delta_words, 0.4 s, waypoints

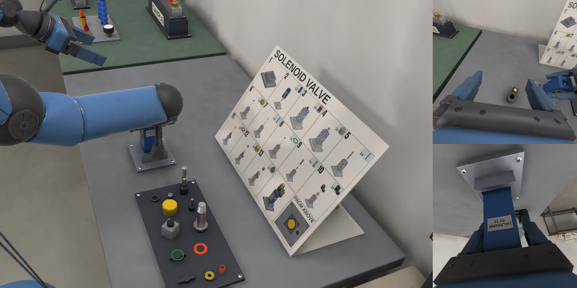R -130 619 828, -26 72 64, -93 0 -38, 71. L -279 492 960, 69 58 43, 48 8 -88, 94. Base. Camera 709, 4 63 77, 100 -7 0

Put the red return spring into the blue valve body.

R right 1 up 85 away 1 tipaway 0 L right 0 B500500500
